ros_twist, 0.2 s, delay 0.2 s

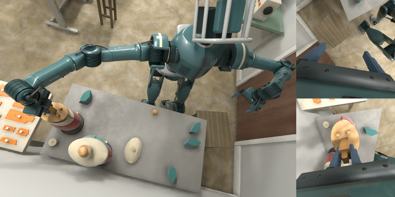R 341 -717 1096, 0 0 -100, -99 15 0, 24. L 280 310 1043, 0 0 -100, -80 -59 0, 106. Base. Camera 552 -374 1835, -34 15 -93, 3 99 15

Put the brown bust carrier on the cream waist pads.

right_twist: {linear: {x: 0.001, y: 0.000, z: -0.023}, angular: {x: 0.00, y: 0.00, z: 0.00}}
right_gripper: {position: 0.010}
left_twist: {linear: {x: 0.000, y: 0.000, z: 0.000}, angular: {x: 0.00, y: 0.00, z: 0.00}}
left_gripper: {position: 0.106}
cmd_vel: {linear: {x: 0.000, y: 0.000}, angular: {z: 0.00}}
